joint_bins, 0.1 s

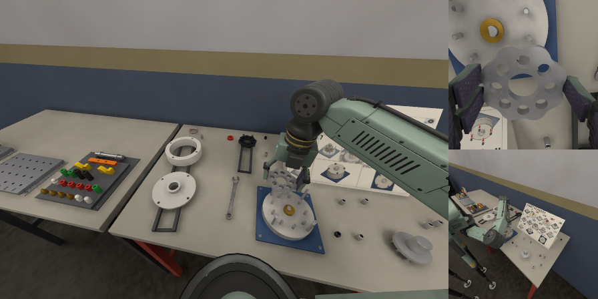R joints 85 105 -63 127 118 -101 -124, 545 -95 117, 1 0 -100, 13 99 0, 84. Torso joints 610. Base. Head 12 42. Camera 238 17 487, 73 15 -67, 21 -98 0

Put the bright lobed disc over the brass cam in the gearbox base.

140 129 129 133 130 130 114 154 128 128 128 128 128 128
